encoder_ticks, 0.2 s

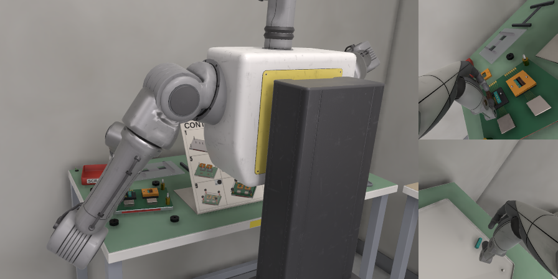R joints 71 78 -101 67 -112 59 -81, 600 -663 80, 0 0 -100, 18 -98 0, 19, tips 16 26 122, 17 75 123, 7 47 80, -11 44 71. L joints 7 33 -30 132 15 -84 32, 500 208 53, 0 0 -100, -97 25 0, 11, tips 17 -31 122, 18 -70 124, 7 -47 72, -11 -44 63. Torso joints 814. Base. Camera -638 564 589, 83 -48 -30, -49 -87 4
2852,2937,903,2815,778,2718,1131,19,16,26,122,17,75,123,7,47,80,-11,44,71,2123,2419,1712,3550,2217,1089,2406,11,17,-31,122,18,-70,124,7,-47,72,-11,-44,63,814,0,0,2048

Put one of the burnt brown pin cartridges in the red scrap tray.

2853,2938,903,2816,778,2718,1131,19,15,25,122,17,75,123,7,47,80,-11,44,71,2131,2421,1716,3561,2226,1073,2410,0,17,-39,120,19,-62,121,7,-47,70,-11,-45,61,814,0,0,2048
